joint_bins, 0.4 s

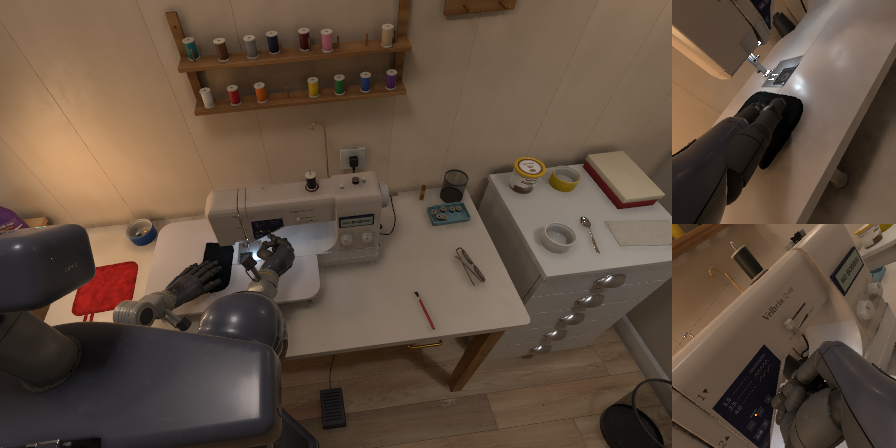R joints 29 -22 -30 119 -44 -25 115, 487 -205 928, 90 36 -24, 37 -93 0, 0, tips 21 44 80, 17 48 125, 6 43 75, -10 40 66, -23 39 60. L joints 33 -16 -52 114 -1 -56 -19, 402 19 791, 20 -6 -98, -84 51 -21, 30, tips 56 -104 74, 26 -143 96, 5 -154 101, -18 -145 97, -39 -123 85. Torso joints 544. Base. Camera -173 -343 1749, 64 -5 -77, -12 -99 -4

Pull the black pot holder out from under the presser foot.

128 128 128 128 128 128 128 0 128 128 128 128 128 128 128 128 128 128 128 128 128 128 128 128 126 135 130 134 127 120 39 128 128 128 129 129 129 128 128 128 128 128 128 128 128 128 128 128 128 128
